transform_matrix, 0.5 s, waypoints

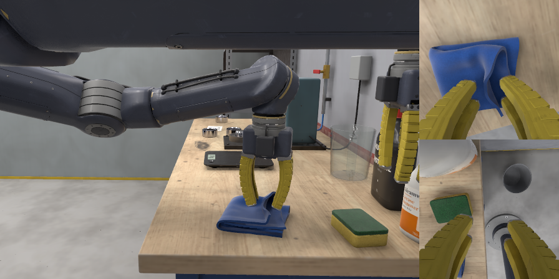R 560 -480 1058, 0 0 -100, -89 -46 0, 45. L 569 -246 946, -1 0 -100, 34 -94 0, 30. Camera -9 -530 1217, 79 58 -22, 59 -81 0
right matrix: 0.457 -0.889 0.003 0.560 -0.889 -0.457 0.001 -0.480 0.001 -0.003 -1.000 1.058; gripper: 0.045
left matrix: 0.941 0.338 -0.007 0.569 0.338 -0.941 0.001 -0.246 -0.006 -0.003 -1.000 0.946; gripper: 0.030

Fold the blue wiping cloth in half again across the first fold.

right matrix: 0.458 -0.889 0.003 0.561 -0.889 -0.458 0.001 -0.480 0.001 -0.003 -1.000 1.058; gripper: 0.044
left matrix: 0.941 0.339 -0.003 0.575 0.339 -0.941 0.003 -0.239 -0.002 -0.004 -1.000 1.027; gripper: 0.077
